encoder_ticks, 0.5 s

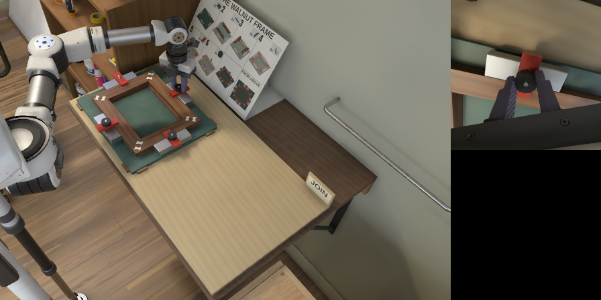R joints -68 95 93 85 85 88 133, 761 251 76, 0 0 -100, 50 -87 0, 27. Torso joints 687. Base. Camera 260 -658 1028, 39 49 -78, 82 -58 5
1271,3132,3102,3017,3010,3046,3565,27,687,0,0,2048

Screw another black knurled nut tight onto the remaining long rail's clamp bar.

1271,3125,3094,3016,3017,3052,3917,37,687,0,0,2048
